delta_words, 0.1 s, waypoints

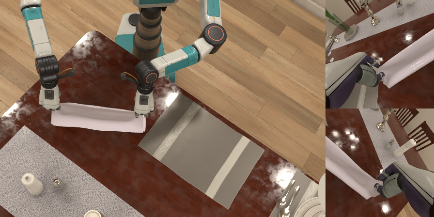R -262 1434 636, 0 97 25, 0 25 -97, 0, tips 17 44 120, 21 60 122, 4 51 124, -13 51 120, -28 60 108. L 72 1434 634, 0 97 25, 1 -25 97, 0, tips 19 -52 119, 21 -82 124, 4 -48 123, -12 -62 120, -27 -63 108. Camera 1557, 11 91 40, 99 -12 0

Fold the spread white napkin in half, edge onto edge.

R down 3 away 6 tipaway 1t499506497i500499500m500496498l500500500 L down 5 away 6 tipaway 1t497497499i500499500m500504498l500500500
